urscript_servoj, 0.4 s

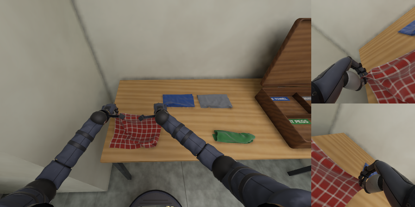R joints 28 7 -50 78 -12 -58 51, 599 -9 141, 20 0 -98, 98 8 20, 0, tips 16 43 123, 23 55 125, 6 54 124, -10 43 56, -22 42 51. L joints 14 27 -25 90 7 -48 33, 596 255 142, 20 0 -98, -98 -5 -20, 0, tips 14 -40 123, 23 -55 125, 7 -54 124, -11 -43 56, -22 -42 51. Torso joints 904. Base. Head 0 50. Camera 129 0 811, 64 0 -77, 0 -100 0
servoj([0.4827, 0.1190, -0.8641, 1.3661, -0.2034, -1.0091, 0.8932]) # right
rq_move(255) # right
set_thumb([0.016, 0.043, 0.123]) # right
set_index([0.023, 0.055, 0.125]) # right
set_middle([0.006, 0.054, 0.124]) # right
set_ring([-0.010, 0.043, 0.056]) # right
set_little([-0.022, 0.042, 0.051]) # right
servoj([0.2452, 0.4799, -0.4304, 1.5638, 0.1136, -0.8348, 0.5827]) # left
rq_move(255) # left
set_thumb([0.014, -0.040, 0.123]) # left
set_index([0.023, -0.055, 0.125]) # left
set_middle([0.007, -0.054, 0.124]) # left
set_ring([-0.011, -0.043, 0.056]) # left
set_little([-0.022, -0.042, 0.051]) # left
set_torso([0.904])
set_base([0.000, 0.000, 0.0000])
set_head([0.0004, 0.8724])

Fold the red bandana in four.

servoj([0.4807, 0.1201, -0.8636, 1.3696, -0.2053, -1.0092, 0.8941]) # right
set_thumb([0.017, 0.050, 0.120]) # right
set_index([0.023, 0.051, 0.123]) # right
set_middle([0.006, 0.051, 0.122]) # right
set_ring([-0.011, 0.043, 0.056]) # right
set_little([-0.021, 0.041, 0.051]) # right
servoj([0.2421, 0.4797, -0.4287, 1.5670, 0.1101, -0.8336, 0.5847]) # left
set_thumb([0.016, -0.048, 0.120]) # left
set_index([0.022, -0.049, 0.123]) # left
set_middle([0.006, -0.050, 0.122]) # left
set_ring([-0.011, -0.043, 0.055]) # left
set_base([0.000, 0.000, 0.0002])
set_head([0.0004, 0.8752])
